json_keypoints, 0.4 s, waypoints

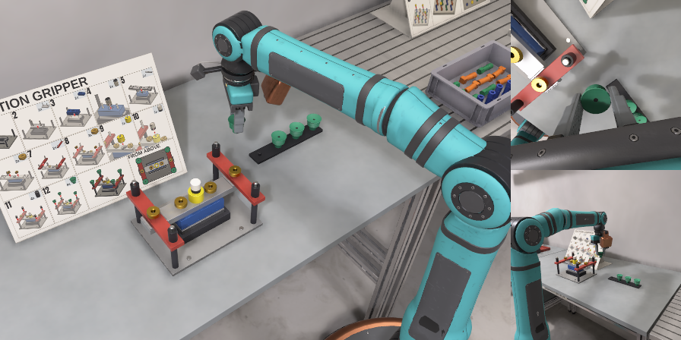R 625 100 170, 1 -1 -100, 90 -43 1, 38. Base. Camera -172 696 1031, 54 -45 -72, -60 -80 4
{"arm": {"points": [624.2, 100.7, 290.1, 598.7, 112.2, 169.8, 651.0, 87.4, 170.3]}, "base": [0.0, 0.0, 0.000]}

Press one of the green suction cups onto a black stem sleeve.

{"arm": {"points": [618.8, 161.7, 305.1, 599.2, 170.7, 185.1, 638.0, 151.8, 185.2]}}
